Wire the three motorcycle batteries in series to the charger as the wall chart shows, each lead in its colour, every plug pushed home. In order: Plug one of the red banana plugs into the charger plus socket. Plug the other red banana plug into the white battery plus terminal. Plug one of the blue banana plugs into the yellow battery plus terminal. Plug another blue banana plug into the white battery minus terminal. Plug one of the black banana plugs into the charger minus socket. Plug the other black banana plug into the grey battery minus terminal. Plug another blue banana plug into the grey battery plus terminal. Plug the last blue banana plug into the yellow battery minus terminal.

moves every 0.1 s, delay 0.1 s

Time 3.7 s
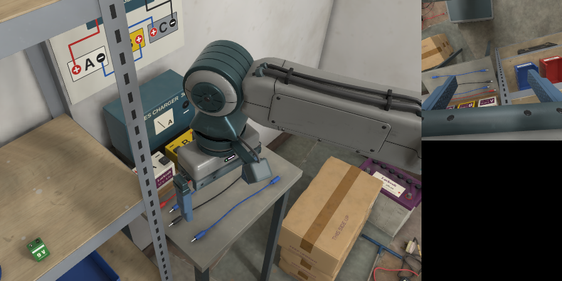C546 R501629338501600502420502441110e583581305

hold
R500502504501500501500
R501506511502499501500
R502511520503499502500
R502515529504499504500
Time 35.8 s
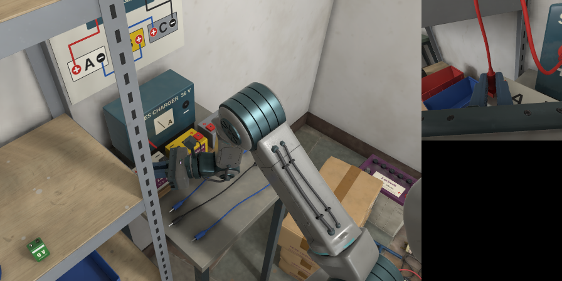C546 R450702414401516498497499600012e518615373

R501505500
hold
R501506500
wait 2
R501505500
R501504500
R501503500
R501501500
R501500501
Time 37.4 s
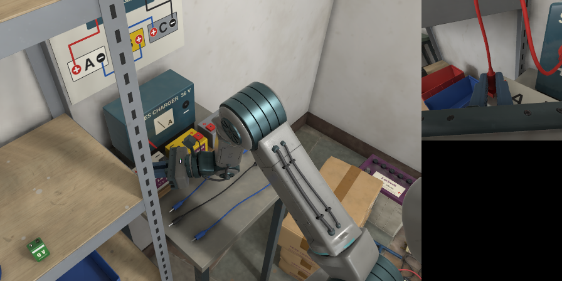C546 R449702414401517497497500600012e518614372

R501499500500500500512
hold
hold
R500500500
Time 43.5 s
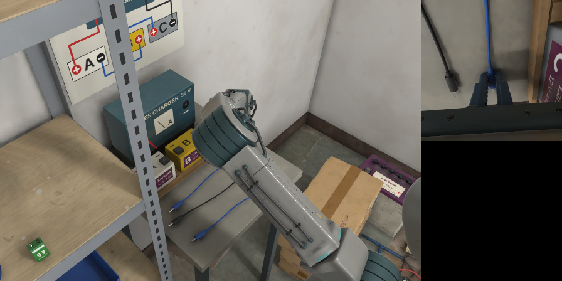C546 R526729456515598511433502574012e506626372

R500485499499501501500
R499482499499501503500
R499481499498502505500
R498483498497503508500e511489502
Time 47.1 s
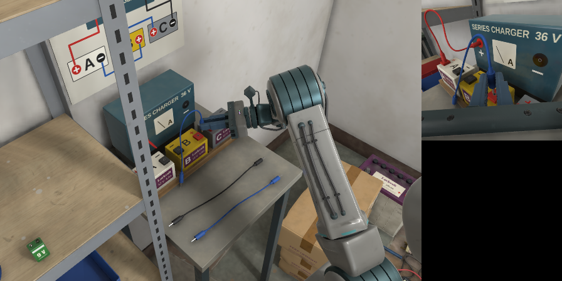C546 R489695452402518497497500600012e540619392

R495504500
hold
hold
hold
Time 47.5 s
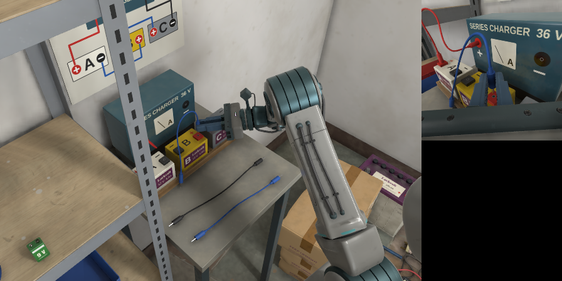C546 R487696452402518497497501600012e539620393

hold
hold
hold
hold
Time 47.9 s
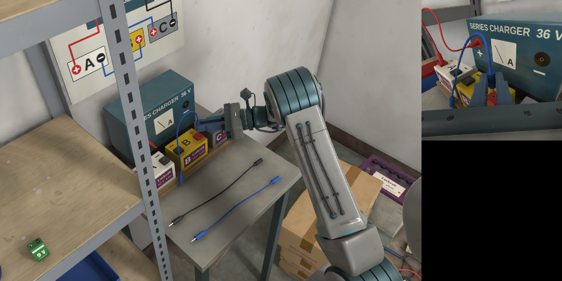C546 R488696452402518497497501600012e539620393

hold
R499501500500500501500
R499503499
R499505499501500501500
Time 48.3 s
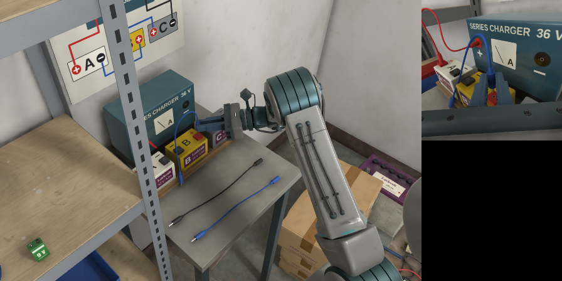C546 R487696452402517497497500600012e539620393

R500504500
R500504500
R500504500
R500504500
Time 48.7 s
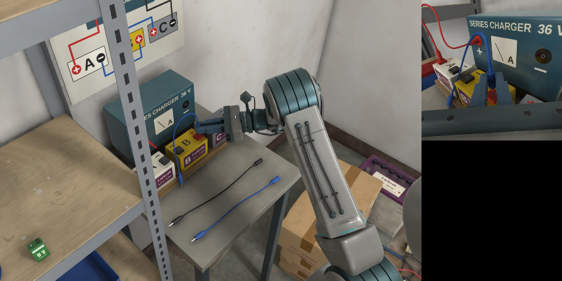C546 R487698452401517497497500600012e539621394

R500504500
R499504500
R499505500
R499505500
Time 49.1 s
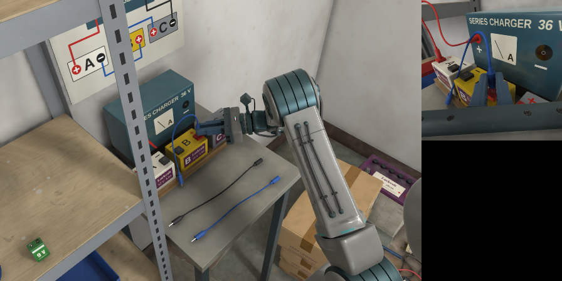C546 R487699452401517497497499600012e539622395

R499506500
R499505500
R499506500
R499507499
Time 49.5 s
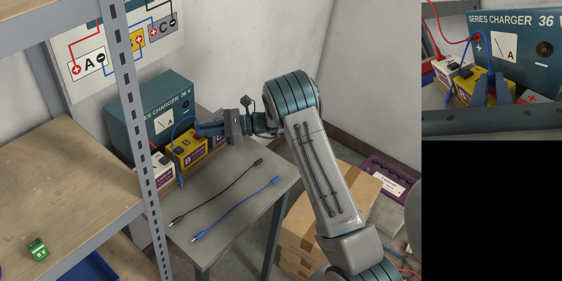C546 R487701452401516497497499600012e539624396

R499508499
R499509500
R499508500
hold
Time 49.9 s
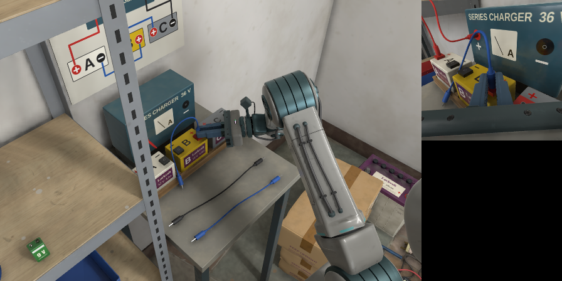C546 R487702452401516497497499600012e539625397

hold
R499506500
R499504500
R499503500
R499502500
R499501500
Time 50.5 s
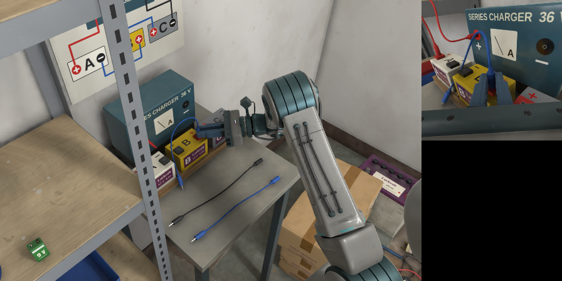C546 R487702452401516497497499600012e539625396

R499500499
R499499499
hold
hold
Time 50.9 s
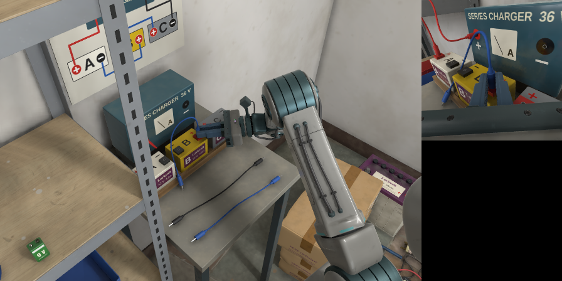C546 R487702452401517497497500600012e539624396

R499499500499500500514
R499499500499500500512
hold
hold
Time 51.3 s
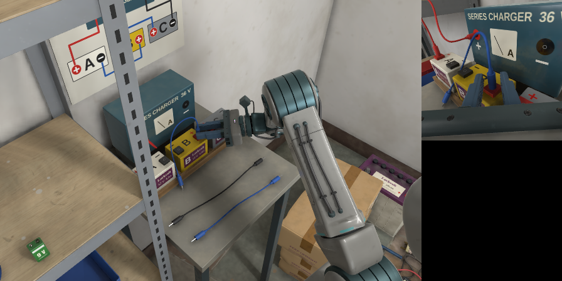C546 R487702452402517497497500600024e539624396

hold
hold
R507499500
R514497500
R518496498500501500500
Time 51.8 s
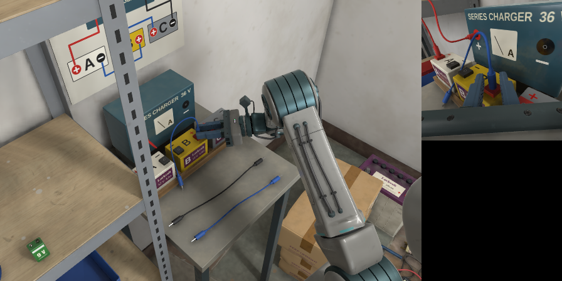C546 R488702452402517497497500600024e539624396

R518497496499503498500e503492495
R512499491496505496500
R504502486494507494500
R497504483494509493500
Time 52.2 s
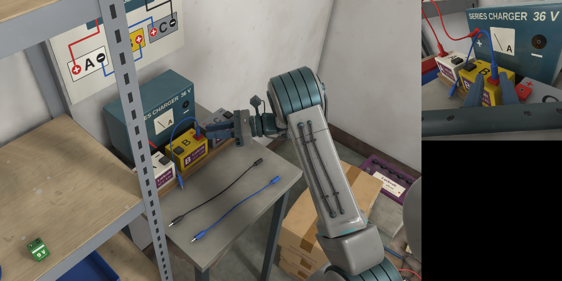C546 R495701450402520501502503600024e541620394

R494506482493511492500
R493507481493511491500
R494507480493511491500
R494507479493511491500
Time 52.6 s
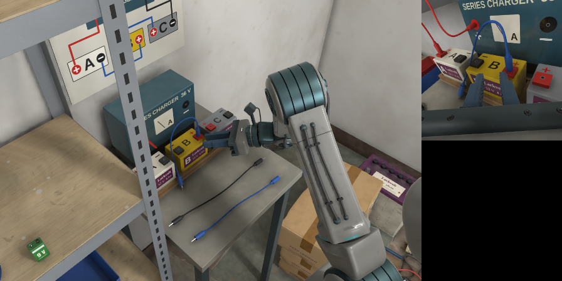C546 R493704442407533515520513597024e537609382

R493507480492511492500
R492508481492511492500
R492510482492511491500
R490512482493510491500
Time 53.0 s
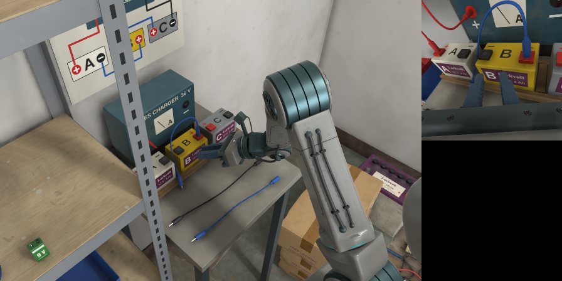C546 R490707434414544524536520591024e536604373

R489513483493510492500
R488513484493511492500
R488513484493511491500
R489513485493510492500
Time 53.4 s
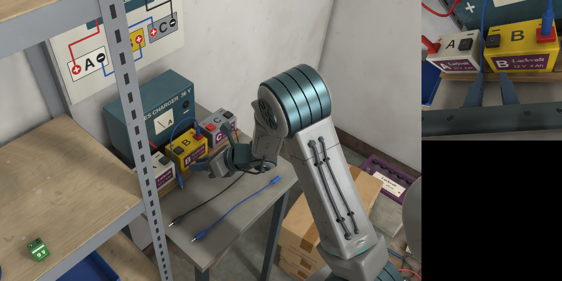C546 R485713426426559532554525580024e531599362

R490511486494509493500
R493509489495508494500
R495506492496505496500
R498503496498503498500
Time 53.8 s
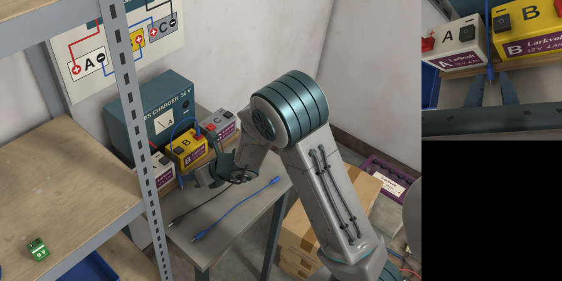C546 R481718420436569535566526570024e529598358

hold
hold
hold
hold
hold
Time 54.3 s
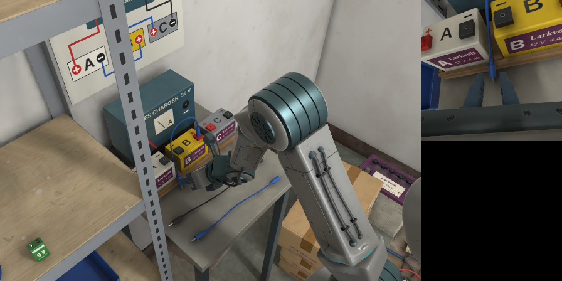C546 R481718420438570535568526569024e528598357

R498501501
R497503503
R495505503
R495507504500500499500
R494508504
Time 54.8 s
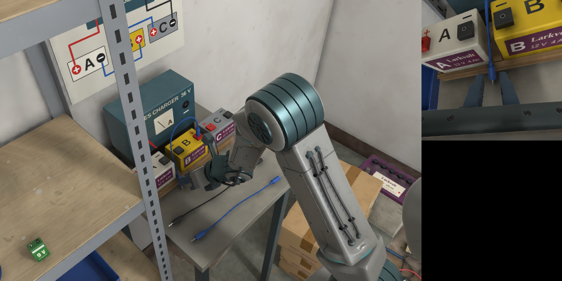C546 R480719421438570535568526569024e527599358

R493507504
R493507504500499499500
R494507503
R496505503e491506500
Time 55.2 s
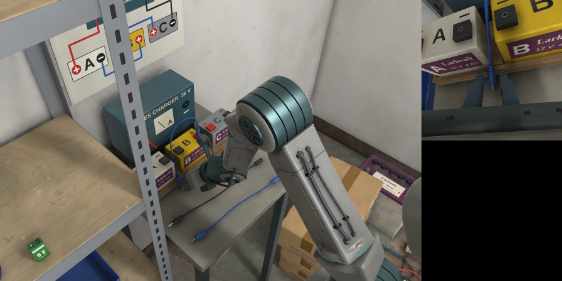C546 R477723422438571535568525569024e524602360

R497503502
hold
hold
R499501501500500500477
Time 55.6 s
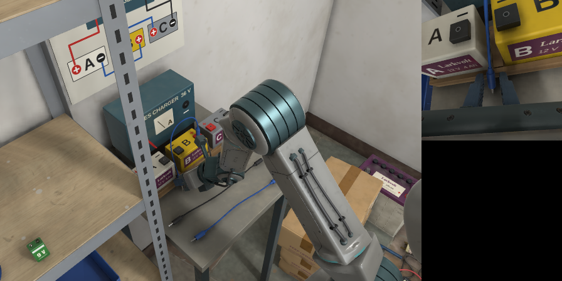C546 R476724423438571535568525569024e521603360

hold
hold
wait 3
R500497499
R502493498
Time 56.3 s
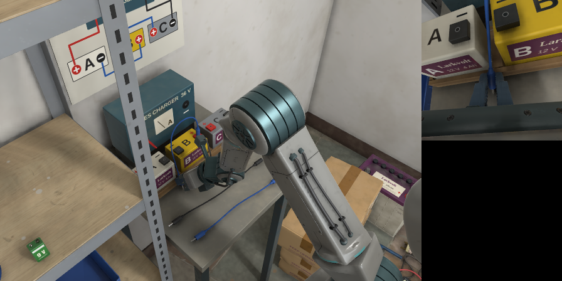C546 R476724423439571535568525569012e521603360

R504487496501499501500
R505484496503498502500
R503483497505496504500
R502483498506495505500
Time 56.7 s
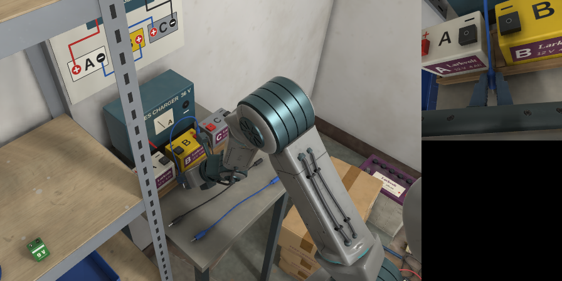C546 R477718422436568536566524572012e526599357

R501484499507493507500
R501485500508492508500
R501486500508492508500
R500486500509492508500
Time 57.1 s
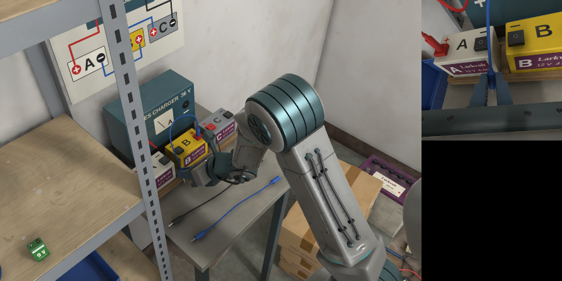C546 R478712422428559536557522579012e527599357

R501486500509491508500
R501486500509491508500
R501485500508492508500
R499485500508492509500
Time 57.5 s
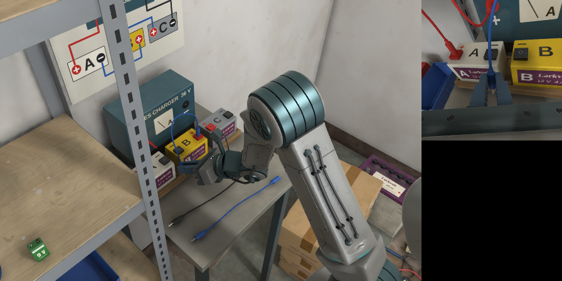C546 R478705422416544532542515589012e529599361

R497485502509491509500
R495486504509491508500
R492486505509492508500
R490487507508492508500
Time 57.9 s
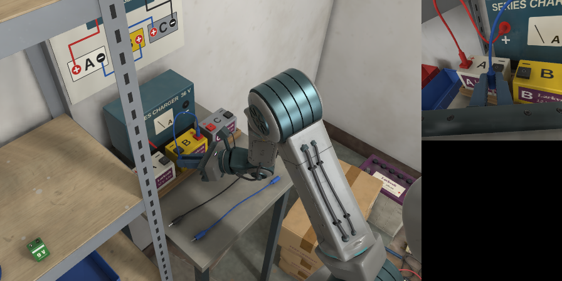C546 R476698423408530526529507595012e529602366

R487490508506493506500
R485492509505495505500
R482497508504497503500
R482501508502499502500
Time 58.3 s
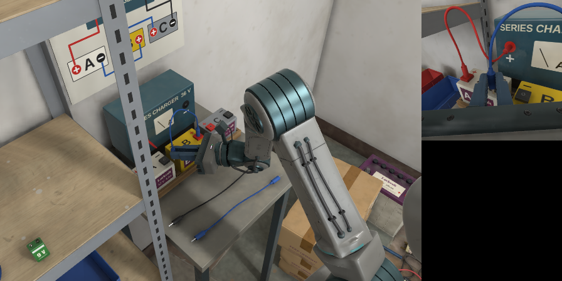C546 R470694426404519520520500598012e527606370

R486503506
R491503503
R495502501
hold
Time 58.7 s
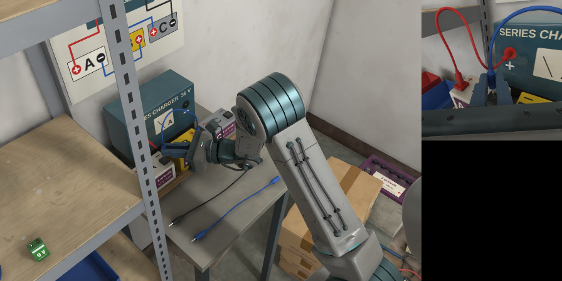C546 R464695429404518519520499598012e525608371

hold
hold
R501502500
R501504500
R501504500500500501500
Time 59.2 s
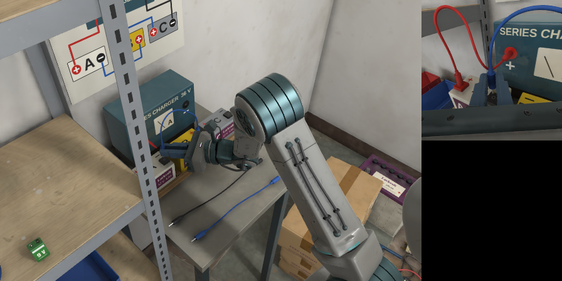C546 R464696429404518519520499598012e524608371

R500504500
R500504500
R500504500
R501504500
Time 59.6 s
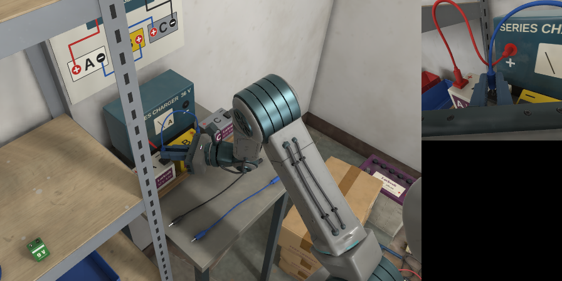C546 R464697429403517519520499598012e523610372

R500504500
R500504500
R501504500
R500505500
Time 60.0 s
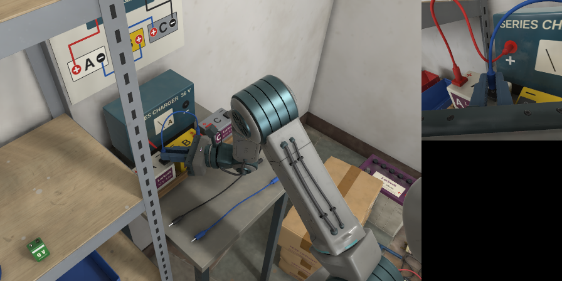C546 R464699429403517519520499598012e523611373

R500506500
R501505500
R501506500
R500507500e495504500
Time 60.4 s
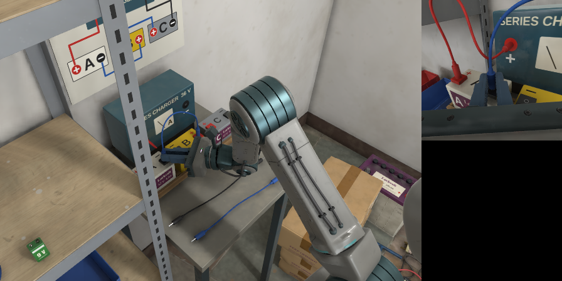C546 R464700429403516519520499598012e522613375

R500508500
R500509500
R500507500
R500507500
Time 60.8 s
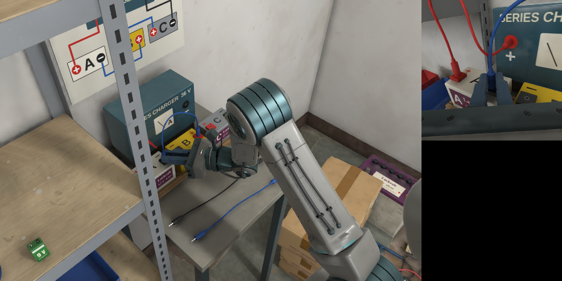C546 R464702429403516519520499598012e521614375

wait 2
R500506500
R500505500
R500504500
R500503500
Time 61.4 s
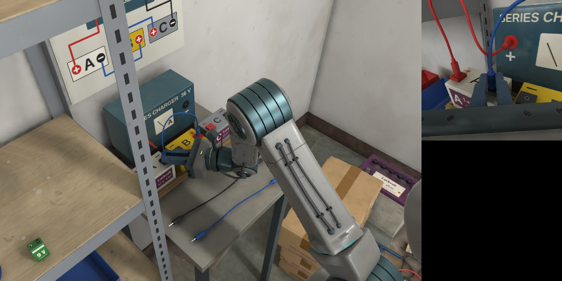C546 R464702429403516519520499598012e521614375

R500502500
R501501500
hold
hold
R501500500
